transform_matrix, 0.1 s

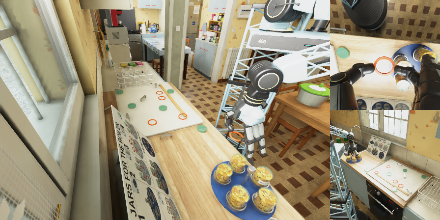R 556 -61 135, -2 -2 -100, 66 75 -3, 47, tips 0 -38 160, 30 105 172, 0 33 160, -30 95 176. Camera 1113 -154 589, -75 -34 -57, -43 90 2
matrix: -0.752 0.659 -0.021 0.556 0.659 0.752 -0.018 -0.061 0.004 -0.028 -1.000 0.135; gripper: 0.047; thumb: 0.000 -0.038 0.160; index: 0.030 0.105 0.172; middle: 0.000 0.033 0.160; ring: -0.030 0.095 0.176

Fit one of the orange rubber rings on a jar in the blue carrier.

matrix: -0.762 0.647 -0.016 0.595 0.647 0.762 -0.014 -0.010 0.003 -0.020 -1.000 0.135; gripper: 0.032; thumb: 0.000 -0.034 0.159; index: 0.030 0.108 0.170; middle: 0.000 0.026 0.158
